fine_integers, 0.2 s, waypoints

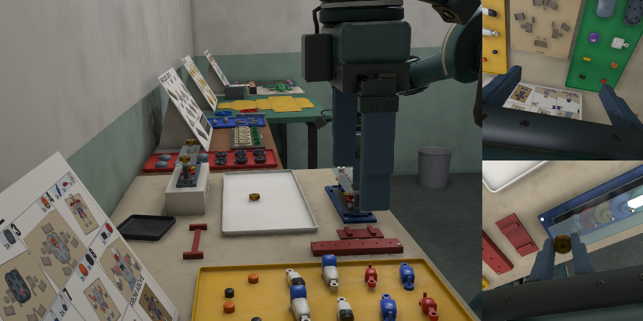R 285 -282 82, 1 0 -100, -19 -98 0, 23. L 426 376 305, 0 0 -100, 0 100 0, 110. Base. Camera 514 790 429, 2 -97 -26, -100 -1 -4
28453,-28200,8213,31254,-2957,136,2329,42561,37556,30521,-14,31410,5,11000,0,0,0

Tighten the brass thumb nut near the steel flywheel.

28406,-28219,8212,30250,-8331,127,1606,42562,37556,30519,-14,31411,5,11000,0,-23,0
